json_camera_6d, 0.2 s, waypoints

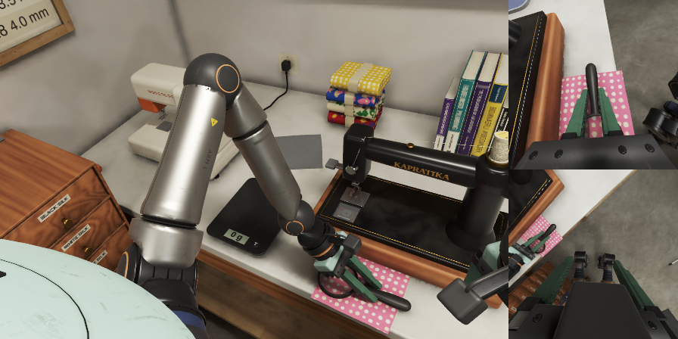R 257 190 398, 14 74 66, 22 62 -75, 80. L 236 241 740, 70 67 25, -50 71 -49, 19. Camera 1468, -14 -74 -66
{"right": {"position": [0.257, 0.190, 0.398], "rotation": [0.965, -0.250, 0.075, 0.220, 0.625, -0.749], "gripper": 0.080}, "left": {"position": [0.236, 0.241, 0.740], "rotation": [0.510, -0.218, -0.832, -0.504, 0.709, -0.494], "gripper": 0.019}}

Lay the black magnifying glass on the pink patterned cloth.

{"right": {"position": [0.257, 0.190, 0.398], "rotation": [0.965, -0.250, 0.076, 0.220, 0.625, -0.749], "gripper": 0.080}, "left": {"position": [0.236, 0.241, 0.739], "rotation": [0.513, -0.220, -0.830, -0.505, 0.704, -0.498], "gripper": 0.044}}
